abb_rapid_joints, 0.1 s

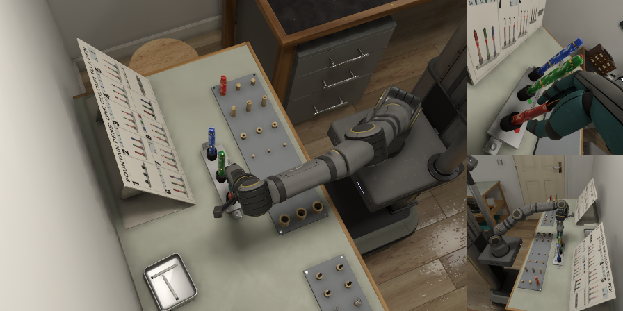R joints -36 55 -54 42 5 102 95, 559 48 958, 0 0 -100, -13 -99 0, 26, tips 13 20 105, 17 58 105, 3 58 105. Torso joints 435. Base. Camera 776 476 2148, -19 -39 -90, -92 38 3
MoveAbsJ [-36.4,55.1,-53.9,42.0,4.9,101.7,95.3], vmax, fine, tool0;
g_MoveTo 25.6;
Set_thumb [13.2,20.1,104.6];
Set_index [17.4,58.4,105.2];
Set_middle [3.5,58.1,105.2];
Set_torso [434.9];
Set_base [0.0,0.0,0.0];

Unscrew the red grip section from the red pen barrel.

MoveAbsJ [-36.8,54.9,-53.9,42.9,4.8,101.1,95.5], vmax, fine, tool0;
g_MoveTo 25.8;
Set_thumb [13.1,20.2,104.6];
Set_middle [3.6,58.4,105.0];
Set_base [0.1,0.0,0.0];
